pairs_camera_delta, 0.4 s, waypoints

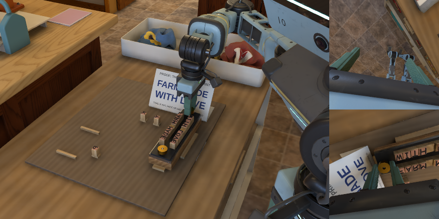R 80 -3 1131, -2 80 59, -46 52 -72, 26. L 159 192 431, -2 81 59, -23 -58 78, 110. Base. Camera 737, 2 -81 -59

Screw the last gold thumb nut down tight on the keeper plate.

R: position x=+0 y=+2 z=+1 rotation rx=-0.8 ry=+42.1 rz=+31.0 grip=-11 | L: position x=+0 y=+0 z=+0 | base forward=+0 left=+0 turn_left=+0.0
